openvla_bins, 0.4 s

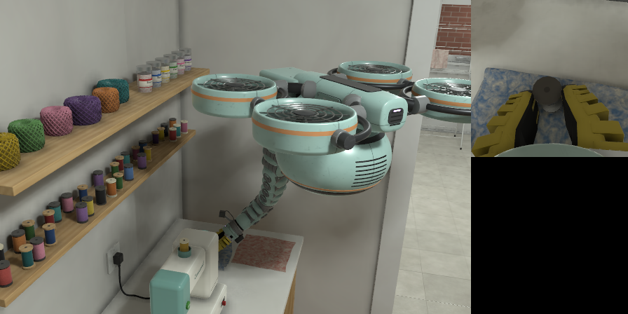R -82 354 2074, -78 63 5, -22 -35 91, 23. Camera 1109, 2 -94 -35

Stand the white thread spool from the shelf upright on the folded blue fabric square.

128 128 128 128 128 128 174
